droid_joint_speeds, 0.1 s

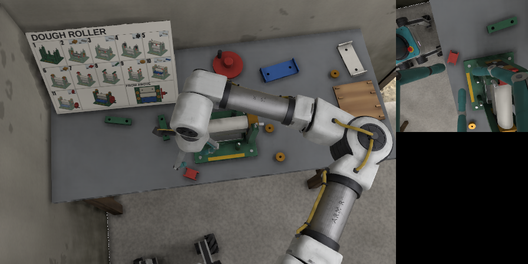R joints 88 53 -85 112 -92 93 -71, 449 -176 172, 1 1 -100, 63 -78 0, 50, tips 0 -40 199, 23 14 199, -23 14 199. Torso joints 371. Base. Camera 182 -110 1179, 30 -9 -95, -30 -95 0

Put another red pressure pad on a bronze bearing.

[-0.34, -0.10, -0.23, -0.11, -0.33, -0.33, -0.24, 0.72, 0.000, 0.000, 0.000, 0.000, 0.000, 0.000, 0.000, 0.000, 0.000, -0.001, 0.000, 0.000, 0.00]
